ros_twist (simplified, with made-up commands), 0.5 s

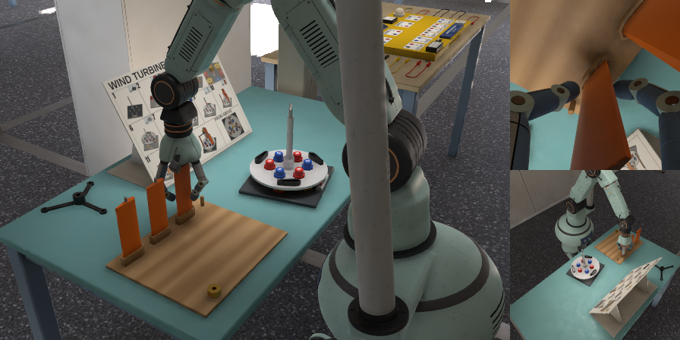R 402 13 76, 0 0 -100, 100 1 0, 39, tips 0 -26 146, 25 15 146, -24 14 146. Base. Camera -242 794 713, 44 -75 -50, -86 -50 0

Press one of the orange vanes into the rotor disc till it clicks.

twist: {linear: {x: 0.000, y: 0.000, z: 0.000}, angular: {x: 0.00, y: 0.00, z: 0.00}}
gripper: {position: 0.022}
thumb: {thumb_x: 0.000, thumb_y: 0.016, thumb_z: 0.000}
index: {index_x: -0.011, index_y: -0.006, index_z: 0.000}
middle: {middle_x: 0.012, middle_y: -0.008, middle_z: 0.000}
cmd_vel: {linear: {x: 0.000, y: 0.000}, angular: {z: 0.000}}
